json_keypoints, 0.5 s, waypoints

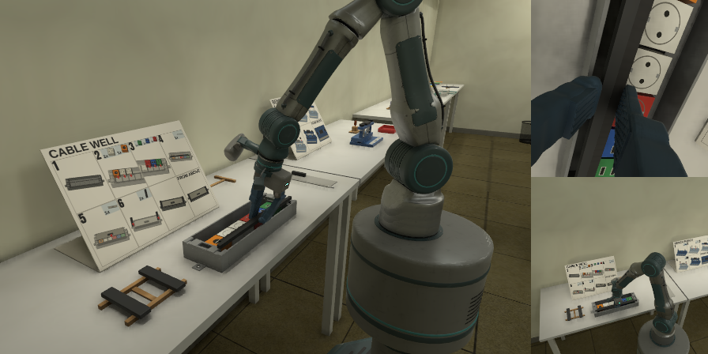R 313 299 65, 27 6 -96, 94 21 27, 18. Base. Camera -299 871 469, 67 -66 -34, -70 -71 0
{"arm": {"points": [281.5, 291.7, 180.5, 295.6, 295.1, 59.8, 331.3, 303.2, 70.2]}, "base": [0.0, 0.0, 0.000]}

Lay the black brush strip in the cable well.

{"arm": {"points": [281.3, 290.4, 177.3, 299.8, 294.8, 58.0, 326.8, 301.0, 65.9]}, "base": [0.1, -0.2, 0.000]}
